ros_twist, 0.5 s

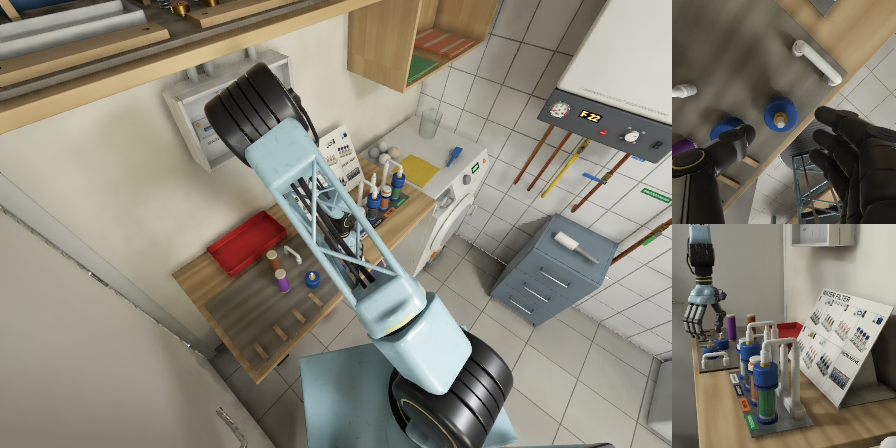R 564 66 119, 0 -1 -100, -32 -95 1, 70, tips 0 -47 176, 30 45 178, 0 46 178, -30 46 178. Camera 14 189 1045, 61 -12 -78, -19 -98 0

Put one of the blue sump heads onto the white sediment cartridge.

twist: {linear: {x: 0.000, y: 0.010, z: -0.117}, angular: {x: 0.00, y: 0.00, z: 0.00}}
gripper: {position: 0.071}
thumb: {thumb_x: 0.000, thumb_y: 0.000, thumb_z: 0.000}
index: {index_x: 0.000, index_y: 0.000, index_z: 0.000}
middle: {middle_x: 0.000, middle_y: 0.000, middle_z: 0.000}
ring: {ring_x: 0.000, ring_y: 0.000, ring_z: 0.000}
